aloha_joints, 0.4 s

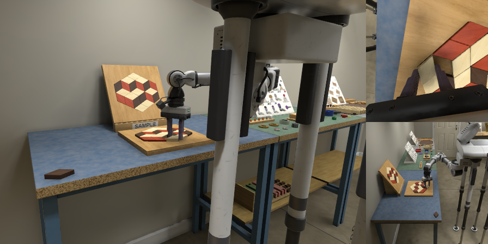R joints 69 97 -86 138 -82 87 -51, 560 2 39, 0 0 -100, 86 50 0, 37. Torso joints 626. Base. Camera -232 492 300, 81 -54 -21, -55 -84 2
[1.208, 1.698, -1.499, 2.414, -1.435, 1.525, -0.889, 0.34, 0.626, 0.000, 0.000, 0.000]

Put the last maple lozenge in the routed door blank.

[1.207, 1.692, -1.515, 2.416, -1.452, 1.518, -0.888, 0.47, 0.626, 0.000, 0.000, 0.000]
